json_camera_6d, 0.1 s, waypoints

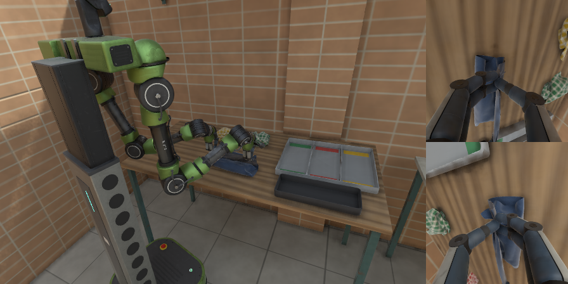R 197 77 1252, 21 69 69, -46 70 -55, 0, tips 0 -4 141, 12 6 144, -12 6 144. L 9 38 1348, 22 68 70, 46 -70 54, 0, tips 0 5 142, 12 -7 144, -12 -5 144. Base. Camera 771, -8 -88 -47
{"right": {"position": [0.197, 0.077, 1.252], "rotation": [0.863, 0.204, -0.463, -0.461, 0.696, -0.551], "gripper": 0.000, "thumb": [0.000, -0.004, 0.141], "index": [0.012, 0.006, 0.144], "middle": [-0.012, 0.006, 0.144]}, "left": {"position": [0.009, 0.038, 1.348], "rotation": [-0.862, -0.203, 0.464, 0.458, -0.704, 0.542], "gripper": 0.000, "thumb": [0.000, 0.005, 0.142], "index": [0.012, -0.007, 0.144], "middle": [-0.012, -0.005, 0.144]}, "base": [0.000, 0.000, 0.000]}

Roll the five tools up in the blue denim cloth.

{"right": {"position": [0.190, 0.101, 1.243], "rotation": [0.863, 0.211, -0.460, -0.449, 0.737, -0.505], "gripper": 0.000, "thumb": [0.000, 0.010, 0.133], "index": [0.012, -0.007, 0.138], "middle": [-0.012, -0.007, 0.138]}, "left": {"position": [0.002, 0.060, 1.342], "rotation": [-0.861, -0.213, 0.462, 0.449, -0.744, 0.494], "gripper": 0.000, "thumb": [0.000, -0.011, 0.133], "index": [0.012, 0.007, 0.137], "middle": [-0.012, 0.008, 0.137]}, "base": [0.000, 0.000, 0.000]}
